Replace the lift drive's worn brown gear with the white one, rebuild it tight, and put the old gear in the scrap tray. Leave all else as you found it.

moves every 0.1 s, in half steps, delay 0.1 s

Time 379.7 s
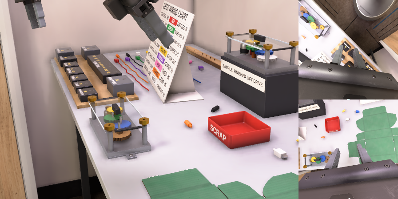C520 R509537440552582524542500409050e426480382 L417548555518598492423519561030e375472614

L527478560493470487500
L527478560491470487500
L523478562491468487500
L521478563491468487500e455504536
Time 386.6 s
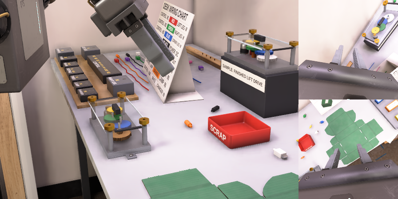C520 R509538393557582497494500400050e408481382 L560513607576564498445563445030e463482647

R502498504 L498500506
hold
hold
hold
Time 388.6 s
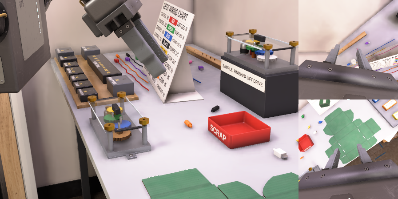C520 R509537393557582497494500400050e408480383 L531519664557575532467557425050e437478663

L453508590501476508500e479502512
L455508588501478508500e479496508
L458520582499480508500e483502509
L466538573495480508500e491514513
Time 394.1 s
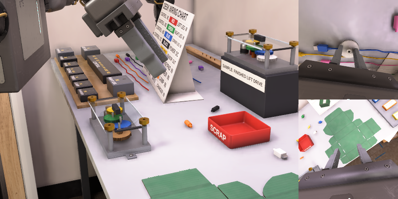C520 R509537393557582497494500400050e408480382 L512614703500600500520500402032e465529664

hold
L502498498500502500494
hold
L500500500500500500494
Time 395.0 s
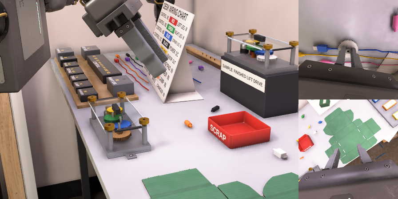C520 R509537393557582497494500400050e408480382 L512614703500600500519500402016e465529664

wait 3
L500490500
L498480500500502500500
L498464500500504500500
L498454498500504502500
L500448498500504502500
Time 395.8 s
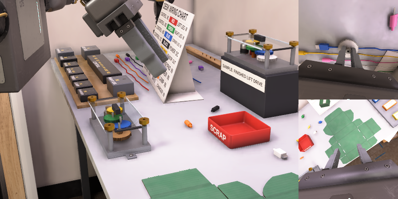C520 R509537393557582497494500400050e408480382 L512610703500600500518500402016e464527664

L498452500500504502500
L498460502500504500500
L498470504
L500484502
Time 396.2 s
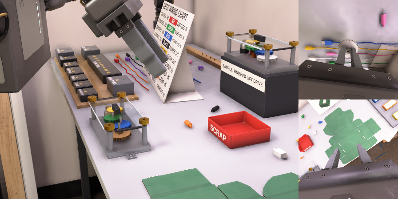C520 R509537393557582497494500400050e408480382 L512600703500600500515500401016e465520663

L500494500
hold
hold
hold
L490494497500506496500
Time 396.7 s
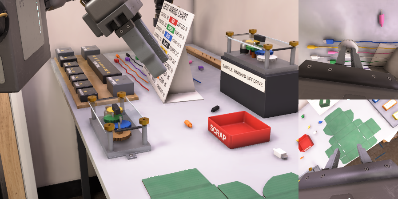C520 R509537393557582497494500400050e408480382 L512598703500600500515500401016e465520663

L479484492499512492500
L465472485497518486500
L456468477497522484500
L451474468494524480500
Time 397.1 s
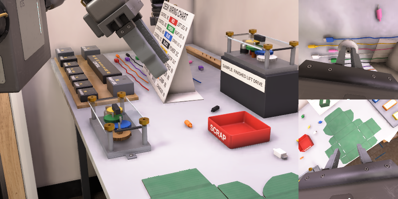C520 R509537393557582497494500400050e408480382 L507595701506600499505499400016e446515675

L451482460494522478500
L450488456494522476500
L450490454496522474500
L448490454496522476500
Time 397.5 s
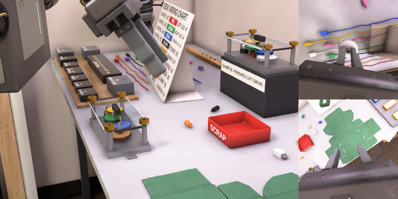C520 R509537393557582497494500400050e408480382 L498591694519598495491497400016e426518684

L448490450496522478500
L447492438498524480500
L448494426501526482500
L448494420501528484500e424542498
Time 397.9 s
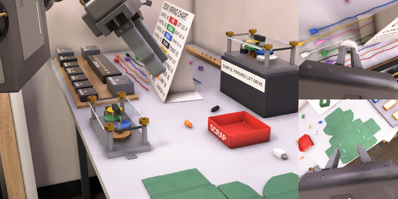C520 R509537393557582497494500400050e408480382 L488589684535593490475499403016e405532688

L447494418503528486500e429520495
L459496413508526495500e462492497
L477498408512524505500e514472503
L490500402515522513500
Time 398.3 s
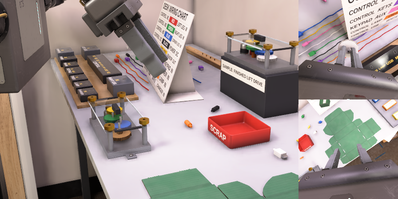C520 R508537393557582496494500400050e408480383 L478588667541590487458506410016e391537687

L496504400515522515500
L500504400513520515500
L498506402513520515500
L503504406511518515500e625440478
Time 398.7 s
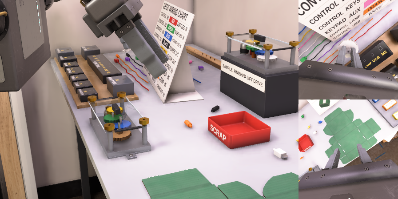C520 R509537393557582496494500400050e408480382 L477588647532594491444512418016e406529688

L508502403509516517500e634420463
L514500403509516517500e638400445
L515502405511514517500e637402425
L515500405509516515500e630420414
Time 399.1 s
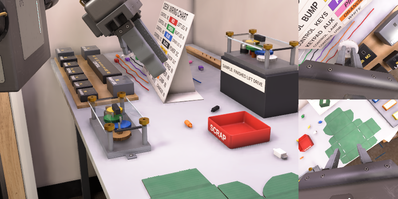C520 R509537393557582496494500400050e408480383 L479589625519598497432511428016e441508676

L511502405507516513500e617446411
L510506403503518512500e607462411
L510512401501518510500e599476408
L512510401501518508500e587484407
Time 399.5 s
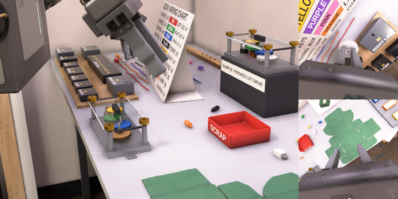C520 R509537393557582496494500400050e408480383 L481590607510599501424508435016e459500662

L512510401501518508500e577492406
L514510403499518508500e567496406
L515512405499518510500
L515516407501518508500
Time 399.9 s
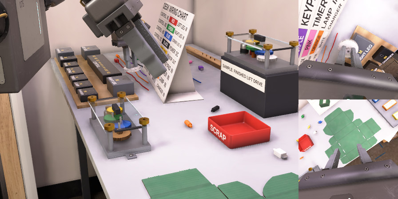C520 R509537393557582497494500400050e408480383 L483592587504600500416504446016e476497642

L515522407500520504500
L517530406500520502500
L519538410498518500500
L520548422498514500500e534536417
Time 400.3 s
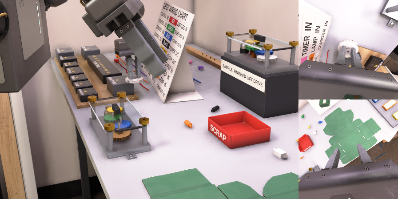C520 R509537393557582496494500400050e408480382 L487596567500600501409500458016e487501622

L517556438498512500500
L511556463500508498500
L505550488500504498500
L502532502
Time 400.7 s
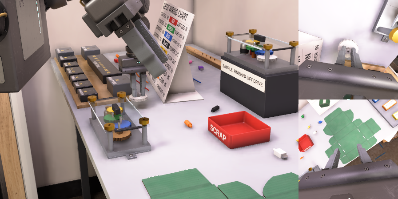C520 R509537393557582497494500400050e408480382 L490607554499600501406500466016e493509607

hold
hold
hold
hold
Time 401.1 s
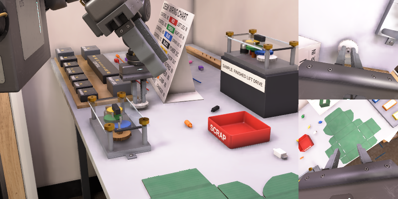C520 R509537393557582497494500400050e408480382 L490611554500600500406500466016e494512607

L502500500
L506502500500498500500
L510506499
L510506499
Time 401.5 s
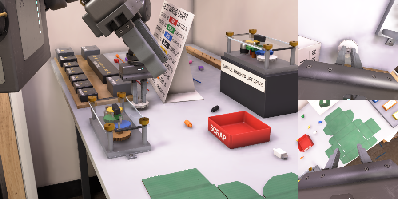C520 R509537393557582497494500400050e408480382 L491612554500600500406500466016e494513607

L506506500
L502506500
L500508500
L500508500
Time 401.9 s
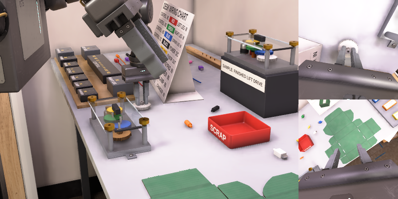C520 R509537393557582497494500400050e408480382 L492613554500600500406500466016e494514607

L500508500
L500508500
L500500500
hold
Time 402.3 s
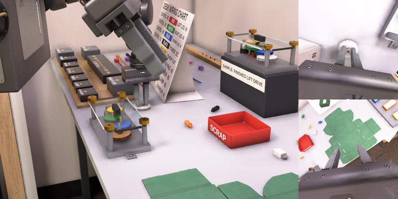C520 R509537393557582497494500400050e408480382 L492614554500600501406500466016e494515607

hold
hold
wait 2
L500500500500500500519
hold
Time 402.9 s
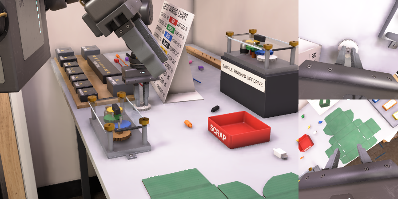C520 R509537393557582497494500400050e408480382 L492614554500600500406500466016e494515607

hold
hold
hold
hold
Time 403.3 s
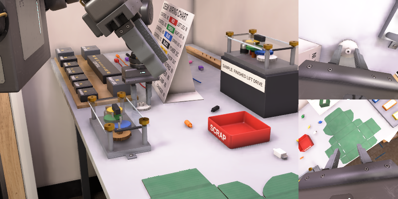C520 R509537393557582497494500400050e408480382 L492614554500600501406500466035e494515607

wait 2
L500482500
L500462502498500500500
L500442506
L501432512
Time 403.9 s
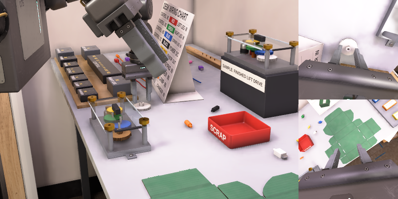C520 R509537393557582497494500400050e408480382 L492609554500600500406500466035e494512608

L502430530
L502436548
L503442562
L503444568
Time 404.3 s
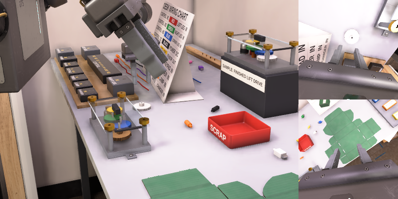C520 R509537393557582497494500400050e408480382 L493595561500600500406500466035e489502616

L503444568e457458568
L501448562e457460560
L500456550
L501468536
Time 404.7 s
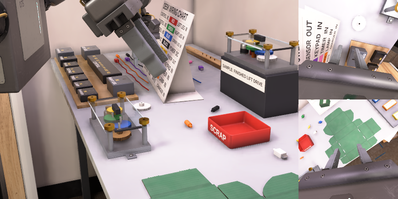C520 R509537393557582497494500400050e408480383 L493583575500600499406500466035e479492632

L502482520
hold
hold
hold
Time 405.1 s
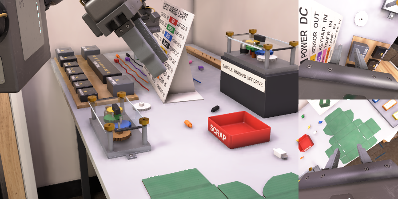C520 R509537393557582497494500400050e408480383 L493581578500600500406500466035e477491634

B496500505
B486500517
R498498502 B472499535
R492494505 L492498505 B460498551
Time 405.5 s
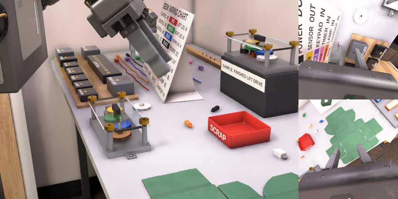C520 R510538396557582499497500400050e409480383 L489581581499600500407499462035e473491636

R490492507 L490496505500498498500 B453497560
L494498502 B451497561
B454498556
B462498546
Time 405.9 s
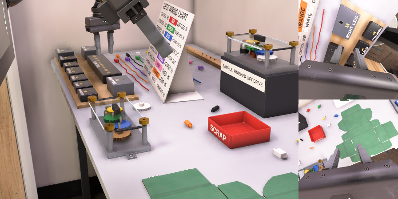C520 R510537422556582510517500401050e415480388 L452581598500600500417500444035e424491649

B474499533
R504502500 B488500515
R506502498 L508502499
hold
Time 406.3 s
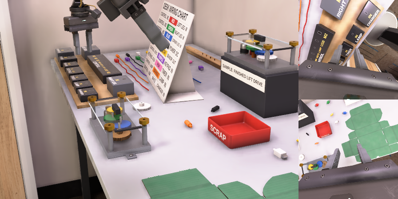C520 R509537429556582513523500403050e416480390 L441581601500600500421500439035e409491650

hold
hold
hold
R498498502 L498500502
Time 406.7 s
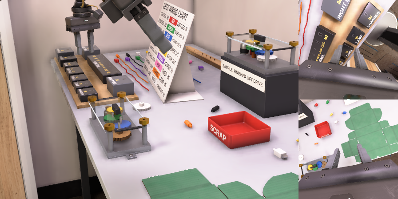C520 R509537428556582513523500403050e416480389 L441581601500600500421500439035e410491650

hold
hold
hold
hold
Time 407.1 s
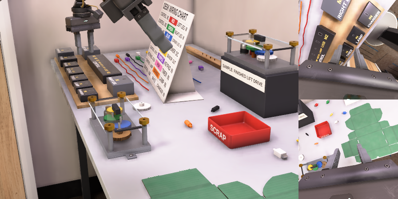C520 R510537428555582513523500403050e416480389 L441581601500600500421500439035e409491650

R497504508498494500492
R495512516494486502500
R494522529490478505500
R493526535489472507500
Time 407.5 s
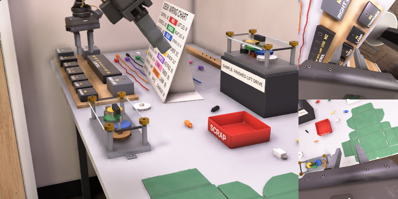C520 R509539431554583514529498404042e417480390 L441581601500600500421500439035e409491650

R491526539487468507500
R489524539487466507500
R489524537489468507500
R489524537489468507500
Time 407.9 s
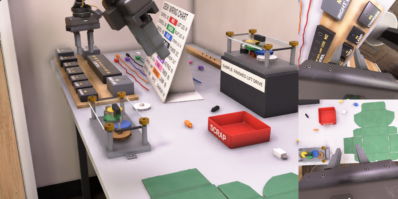C520 R507544438546587518550491414042e421478393 L441581601500600500421500439035e410491650

R491526537487468507500
R491526535487466507500
R493526537489468507500
R493526537489468507500
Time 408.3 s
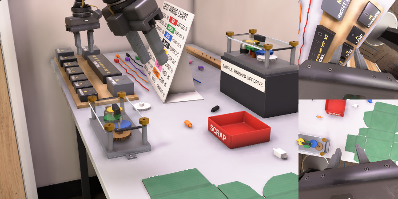C520 R505550446537591519569487429042e427475398 L441581601500600500421500439035e410491650

R491526537487468507500
R491524537486468505500
R491524535488468505500
R491524535489468507500
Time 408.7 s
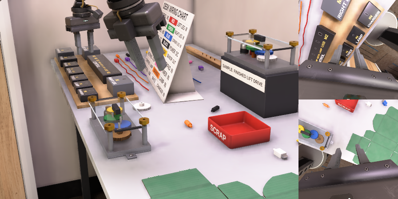C520 R504555453529594518584484448042e433472405 L441581601500600500421500439035e410491650

R491526533489468507500
R491524533487468507500
R491524533487468507500e535496537
R491524535487468507500e539506531
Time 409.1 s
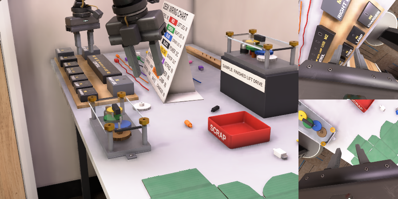C520 R502560460520597515594485470042e440469413 L441581601500600500421500439035e410491650

R491526535489468507500e540514529
R491528533489468507500e541514531
R491526533487468507500e541514533
R491524535486468505500e541514535
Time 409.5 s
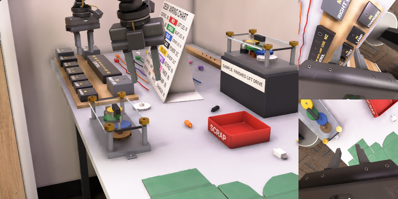C520 R500566467512599509599488494042e448471420 L441581601500600500421500439035e409491650

R493524535486468505500e539516537
R493530535489468507500e543522537
R491550537491468509500e553542532
R489566541493468511500e560560529
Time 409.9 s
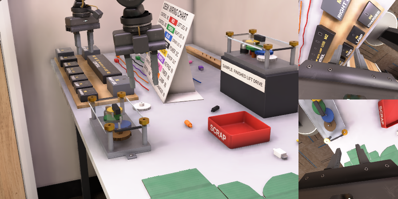C520 R498572475506600503598493518042e456475427 L441581601500600500421500439035e409491650

R489564537495474510500e551552530
R492548529496482506500
R495524516500490502500
hold
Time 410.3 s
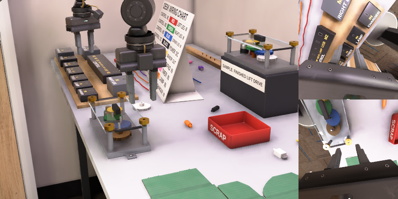C520 R497583481500600499594500534042e467484434 L441581601500600500421500439035e409491650

hold
hold
hold
R502506500
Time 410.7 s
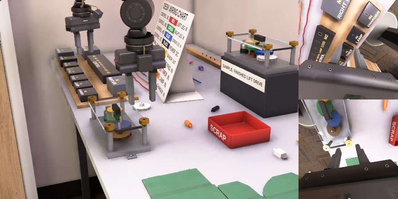C520 R496584481500600500594500535042e467485434 L441581601500600500421500439035e409491650

R502516498
R504528496
R504536496
R504542496
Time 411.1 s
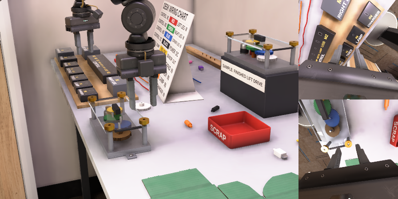C520 R497588481500600500594500535042e468486434 L441581601500600500421500439035e409491650

R504540498
R500534498
R500524498
R498512500
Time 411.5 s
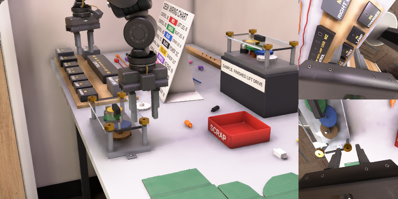C520 R497595480500600500594500535042e471491435 L441581601500600500421500439035e409491650

R500504500
hold
hold
R498500502500506500492
R498500502500510500500
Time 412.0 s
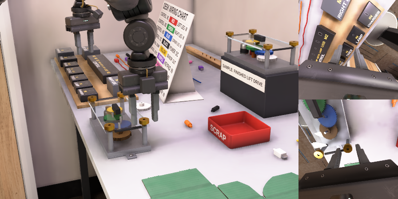C520 R497596480500600500594500534042e471492435 L441581601500600500421500439035e409491650

R498502502500516500500
R500502502500522500500
R500502502500524500500
R498502502500524500500
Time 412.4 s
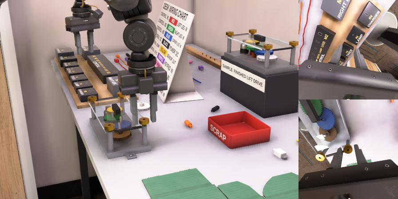C520 R497597481500600500597500524034e472492435 L441581601500600500421500439035e409491650

R498504500500520500500
R498502500500514500500
R500500500
hold
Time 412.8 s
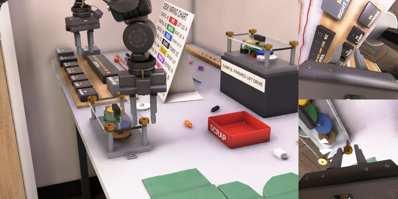C520 R497597481500600500600500509034e472493435 L441581601500600500421500439035e409491650

R500500500
hold
hold
R500500500500500500466
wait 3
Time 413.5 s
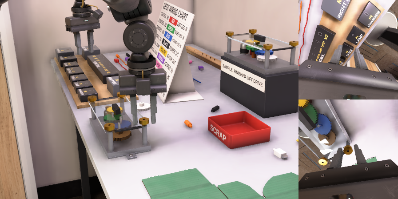C520 R497597481500600500600500509026e472493436 L441581601500600500421500439035e409491650

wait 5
R500500500500498500500
R500500498500496500500
hold
R500500498500496500500
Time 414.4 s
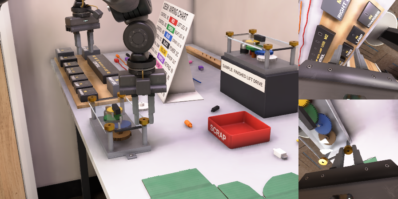C520 R497597481500600500599500510024e472493436 L441581601500600500421500439035e409491650

R500500500500496500500
hold
hold
R500498500500498500500
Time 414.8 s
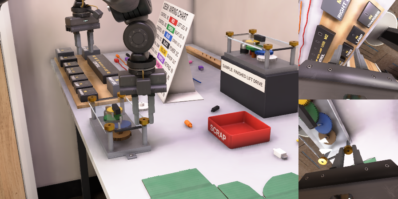C520 R497597481500600500599500512024e472493436 L441581601500600500421500439035e409491650

R500498498500496500500
R500498498500494500500
R500498500500494500500
R500498500500494500500
